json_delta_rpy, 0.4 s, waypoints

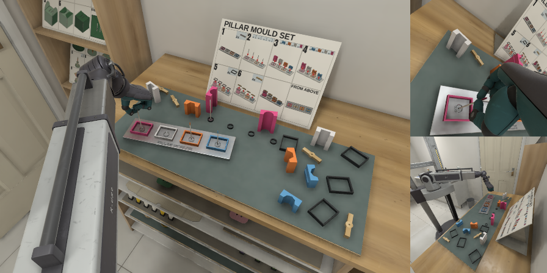R 462 530 105, -11 1 -99, 99 4 -11, 0, tips 18 39 104, 20 53 102, 7 34 78, -8 30 70, -18 31 62. Base. Camera 158 -107 710, 46 49 -74, 70 -71 -3

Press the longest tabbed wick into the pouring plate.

{"arm": {"position": {"x": 0.0, "y": -0.5, "z": -2.0}, "thumb": {"thumb_x": 0.3, "thumb_y": 2.3, "thumb_z": -1.0}, "index": {"index_x": 0.9, "index_y": -1.9, "index_z": -0.9}, "middle": {"middle_x": 0.0, "middle_y": 0.0, "middle_z": -1.0}, "ring": {"ring_x": -0.3, "ring_y": -0.1, "ring_z": -1.0}, "little": {"little_x": 0.7, "little_y": 0.3, "little_z": 1.1}}, "base": {"forward": 0.1, "left": 0.0, "turn_left": 0.0}}
